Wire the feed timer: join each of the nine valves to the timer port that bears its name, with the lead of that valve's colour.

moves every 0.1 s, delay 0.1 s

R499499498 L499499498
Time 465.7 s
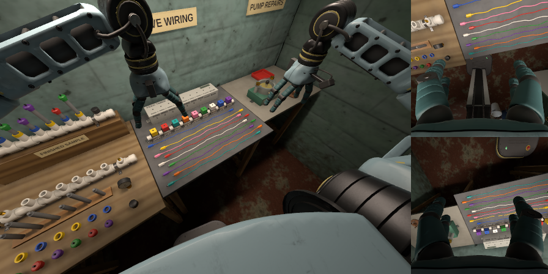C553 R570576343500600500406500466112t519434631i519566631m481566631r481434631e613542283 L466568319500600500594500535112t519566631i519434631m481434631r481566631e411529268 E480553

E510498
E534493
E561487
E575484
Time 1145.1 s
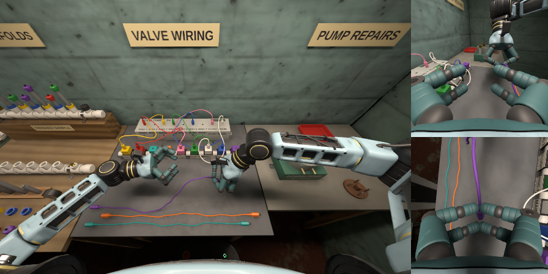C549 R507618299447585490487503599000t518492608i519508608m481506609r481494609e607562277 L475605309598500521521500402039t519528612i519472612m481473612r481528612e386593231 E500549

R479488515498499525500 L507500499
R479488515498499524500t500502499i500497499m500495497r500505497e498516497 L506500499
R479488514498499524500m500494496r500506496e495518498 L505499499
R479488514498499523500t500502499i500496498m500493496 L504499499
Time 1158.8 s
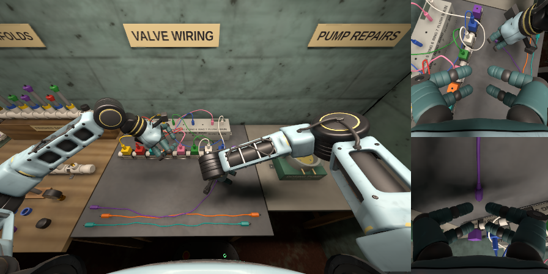C549 R515637315521590538413500549016t519484609i519516609m481517609r481484609e574557296 L470599322557581515526500404021t519519609i519481609m481481609r481519609e385573263 E500549

R497517491500500499500
R497521490
R498521493
R500519495
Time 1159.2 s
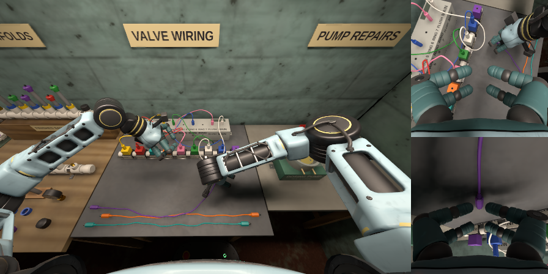C549 R514642313522590538413501549016t519484609i519516609m481517609r481484609e571561296 L470599322557581515526500404021t519519609i519481609m481481609r481519609e385573263 E500549

R500514497
R501510498
hold
hold
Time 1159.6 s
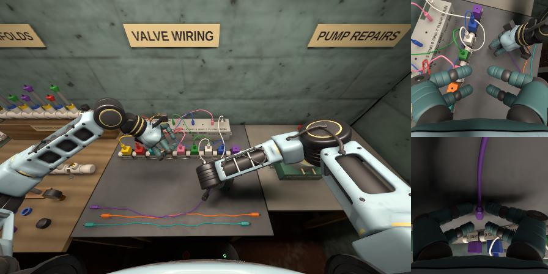C549 R514646312522590538413500549015t519484608i519515608m481517609r481484609e570563296 L470599322557581516526500404021t519519609i519481609m481481609r481519609e385574263 E500549

R501506499501500500500t500499502i500501502
hold
Rt500499503i500502503
hold
Rt500503502i500497502m500495500r500505500
hold
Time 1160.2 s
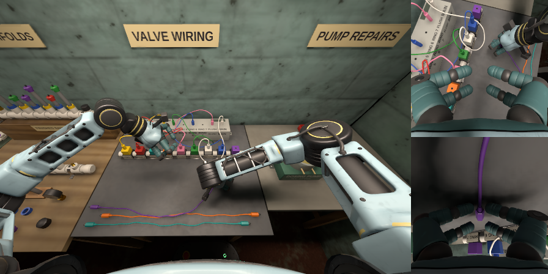C549 R514646312521590538413500549014t519485607i519515608m481516609r481484609e571563297 L470599322557581516526500404021t519519609i519481609m481481609r481519609e385574263 E500549

Rr500505500
Rt500503502i500497502m500495500r500505500
Rt500503502i500497502m500495500r500505500
Ri500497502r500505500
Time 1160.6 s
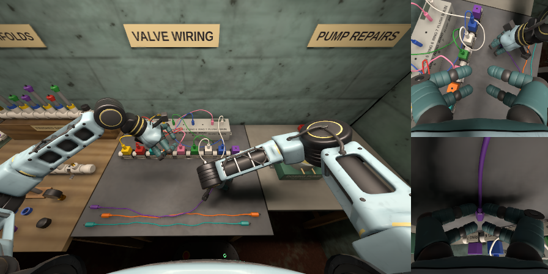C549 R514646312521590538413500549005t519490607i519511607m481510609r481490609e571563297 L470599322557581516526500404021t519519609i519481609m481481609r481519609e385574263 E500549

Rt499503502i500497502m500495500r500505500
Rt499501502i500499502m500496500r500504500
Rt499501501i500498500m500496498r500504498
Rt500501500i500497500m500496497r500504497
hold
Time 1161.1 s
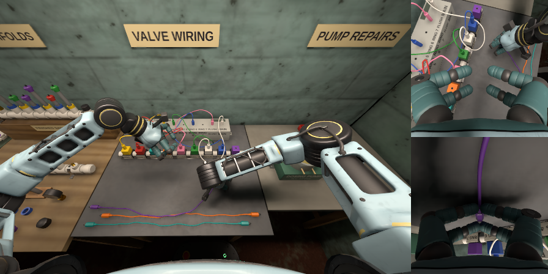C549 R514646312521590538413500549001t518492607i519509606m481506609r481494609e571563297 L470599322557581516526500404021t519519609i519481609m481481609r481519609e385574263 E500549

hold
R501502499
R501499499
R501495499500500500500
R501490499
R501485500
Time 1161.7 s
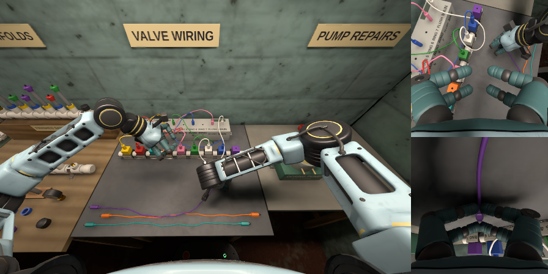C549 R514645312521590538413500549001t518491608i519508608m481506609r481494609e571563296 L470599322557581515526500404021t519519609i519481609m481481609r481519609e385573263 E500549

R500483499
R500487499
hold
hold
